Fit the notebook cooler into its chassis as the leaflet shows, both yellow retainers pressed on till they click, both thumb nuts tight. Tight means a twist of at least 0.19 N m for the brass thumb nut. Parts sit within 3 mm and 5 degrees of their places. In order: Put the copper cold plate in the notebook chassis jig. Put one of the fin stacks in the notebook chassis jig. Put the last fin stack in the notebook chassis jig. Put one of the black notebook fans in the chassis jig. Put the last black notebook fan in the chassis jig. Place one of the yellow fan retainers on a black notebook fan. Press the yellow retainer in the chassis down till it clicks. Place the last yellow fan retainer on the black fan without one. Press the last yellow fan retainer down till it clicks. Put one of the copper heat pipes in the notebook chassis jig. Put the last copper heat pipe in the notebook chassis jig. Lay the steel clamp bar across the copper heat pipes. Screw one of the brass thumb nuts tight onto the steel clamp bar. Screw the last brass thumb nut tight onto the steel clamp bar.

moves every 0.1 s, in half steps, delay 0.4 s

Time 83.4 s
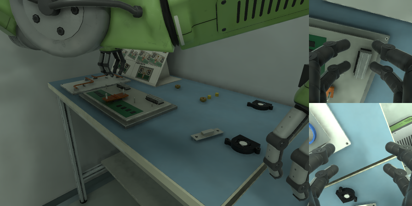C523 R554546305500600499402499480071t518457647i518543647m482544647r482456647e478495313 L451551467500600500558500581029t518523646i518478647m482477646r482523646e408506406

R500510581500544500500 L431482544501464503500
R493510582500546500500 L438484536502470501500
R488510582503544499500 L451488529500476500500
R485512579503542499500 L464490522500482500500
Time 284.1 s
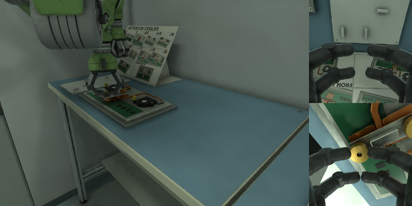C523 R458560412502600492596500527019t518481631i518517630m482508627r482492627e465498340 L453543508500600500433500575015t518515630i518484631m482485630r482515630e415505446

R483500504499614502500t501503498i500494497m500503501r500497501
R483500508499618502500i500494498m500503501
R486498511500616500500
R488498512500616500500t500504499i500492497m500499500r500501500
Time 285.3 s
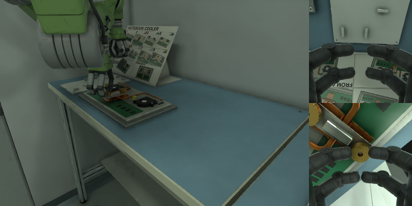C523 R452560417492600502477500403019t519482631i518518631m482508627r482491628e465507340 L453543507500600500433500575015t518515630i518484631m482485630r482515630e415505446

R516500503500616500500i501493497m500502501r500498501
R517498501500618500500m500500501r500500501
R517498496500616500500t500504498i501490495m500498499r500502499
R517500492500618500500t500505498i501489495r500503499
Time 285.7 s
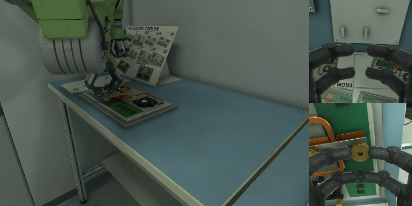C523 R454560420496600508411500455020t518482631i518518631m482510628r482490628e465509340 L453543507500600500433500575015t518515630i518484631m482485630r482515630e415505446

R514500489500618500500i501490495
R513498486500618500500i501491496
R510498482499618502500i501492496
R506500481499618502500i501492496r500499500
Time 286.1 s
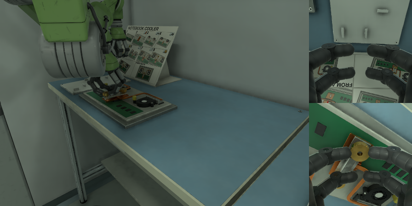C523 R458560421503600508408500539020t519482631i518517631m482510629r482488629e465511340 L453543507500600500433500575015t518515630i518484631m482485630r482515630e415505446

R502500481500618500500t500505498m500501501
R497498481498614499500t500504498i501493497r500498501
R496498485500594500500i501494497m500502501
R496500489500568500500i501494497
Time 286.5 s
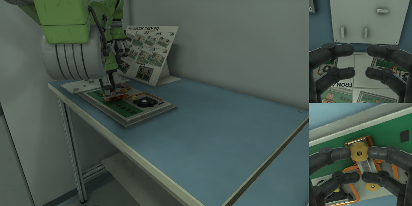C523 R460560418507600503470499595019t519481631i518517631m482509627r482491628e465512341 L453543508500600500433500574015t518515630i518484631m482485630r482515630e415505446

R497500492500536500500i501494497
Ri501494497
R499498497i501493497m500499500
Rt499505497i501492496m500499499r500501499
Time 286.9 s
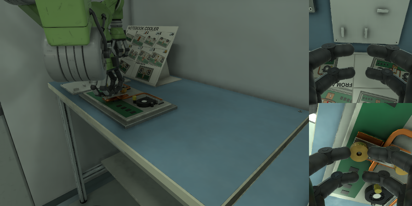C523 R460560415507600497547499588020t519481631i518517631m482510628r482489628e465513342 L453543508500600500433500575015t518515630i518484631m482485630r482515630e415505446

Rt499506497i501492496m500498499
Ri501492496
Rt500504498i501494497m500499500
Rt500501499i500498499m500501500
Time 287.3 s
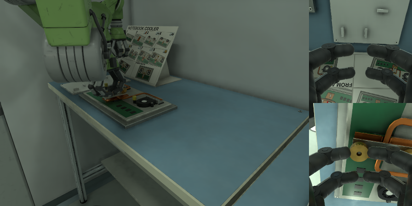C523 R460560414507600496561499580020t518481631i518517631m482510628r482489628e465513342 L453543508500600500433500575015t518515630i518484631m482485630r482515630e415505446

Rt500499500i500501500r500499500
Rt500498500i500501500m500503500r500498500
Rt500498500i500502500r500497501
Rt500498500i500502500m500504501r500496501
R499500497t500495500i500505500m500508501r500492501
Rt501497500i500505500m500510502r500490502
Rm500509502
Ri500503499r500494501
Rm500503501
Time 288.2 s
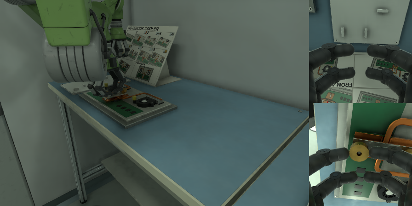C523 R460559414507600496561499580025t518478631i518519631m482512628r482487628e465513342 L453543508500600500433500575015t518515630i518484631m482485630r482515630e414505446

hold
R501500498501496498500t500501499m500501500
R502498501506478492500m500501500
R501496503511452485500
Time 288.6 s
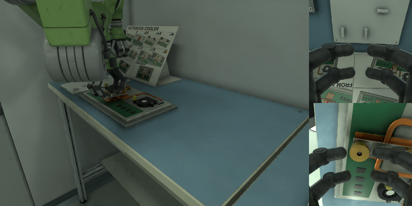C523 R460559414507600496560499580032t519475631i518523631m482522630r482478630e465513342 L453543507500600500433500575015t518515630i518484631m482485630r482515630e414505446

R501496507506422485500i500499500
R503498512498398490500
R500500515492388492500
R498500514492386492500
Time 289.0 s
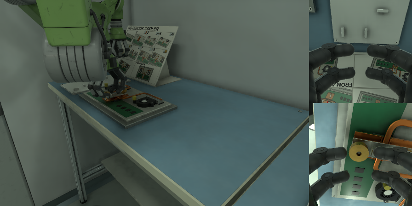C523 R460560414508600497558498581033t519476631i518524630m482523630r482476630e465513341 L453543508500600500433500575015t518515630i518484631m482485630r482515630e414505446

R494498515492386492500
R491498511491386492500
R485498509491386492500
R484500506492386492500
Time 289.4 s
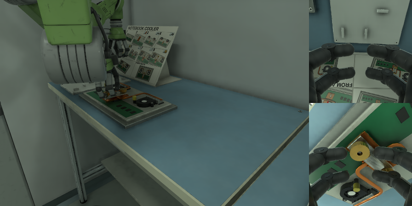C523 R461559417515599507489494599032t519476630i518524630m482524630r482476630e466512338 L453543507500600500433500574015t518515630i518484631m482485630r482515630e414505446

R483500504492386492500
R483500499492386492500
R482500497492386494500
R483500495491386492500
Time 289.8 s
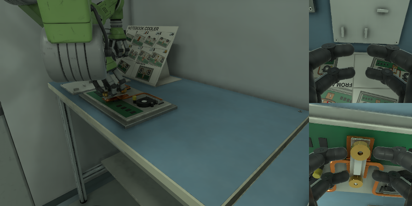C523 R459559420512598513418503558032t519476630i518524630m482524630r482476630e466511338 L453543508500600500433500575015t518515630i518484631m482485630r482515630e414505446

R486502492491386492500
R486500487492386492500
R489500484492386492500
R493500482492386492500
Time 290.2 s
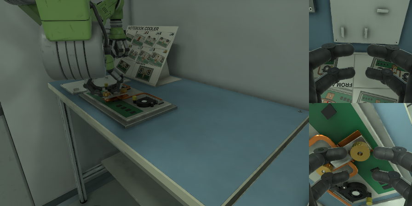C523 R455559421505599514403509477032t519476630i518524630m482524630r482476630e467510337 L453543507500600500433500575015t518515630i518484631m482485630r482515630e414505446

R497502481490386493500
R500502480491386492500
R503500482492386492500
R505500483492386492500
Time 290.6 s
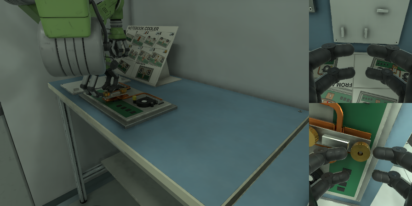C523 R452560419501599511454510412032t519476630i518524630m482524630r482476630e467509337 L453543508500600500433500575015t518515630i518484631m482485630r482515630e415505446

R509500484491386492500
R510498487491386492500
R514498489491384492500
R516498494492388492500
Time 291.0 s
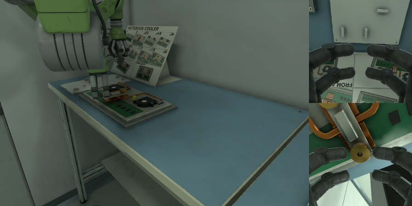C523 R452560415500600504536504407032t519476630i518524630m482524630r482476630e466506337 L453543508500600500433500575015t518515630i518484631m482485630r482515630e414505446

R512500497493410495500
R508502497495436496500t500503500i500498500m500497500r500502500
R505500498497464497500t500505500i500496500m500495500r500504500
hold
